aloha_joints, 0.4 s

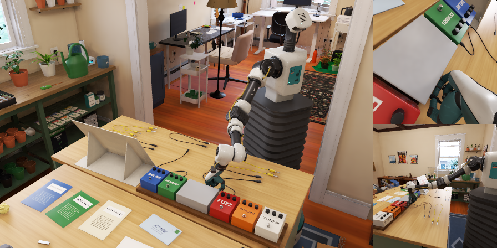R joints 28 47 49 29 -93 117, 369 -661 33, 34 24 -91, -74 -52 -42, 1, tips 19 34 106, 20 55 108, 7 45 63, -10 43 56, -22 42 51. Torso joints 430. Base. Camera 1379 -1299 1051, -80 37 -48, 42 91 0
[0.484, 0.814, 0.861, 0.504, -1.616, 2.039, 0.01, 0.019, 0.034, 0.106, 0.020, 0.055, 0.108, 0.007, 0.045, 0.063, -0.010, 0.043, 0.056, -0.022, 0.042, 0.051, 0.430, 0.000, 0.000, 0.000]

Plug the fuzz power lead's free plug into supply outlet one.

[0.542, 0.802, 0.778, 0.466, -1.588, 1.999, 0.00, 0.020, 0.041, 0.103, 0.021, 0.046, 0.102, 0.007, 0.045, 0.064, -0.010, 0.043, 0.055, -0.022, 0.042, 0.051, 0.430, 0.000, 0.000, 0.000]
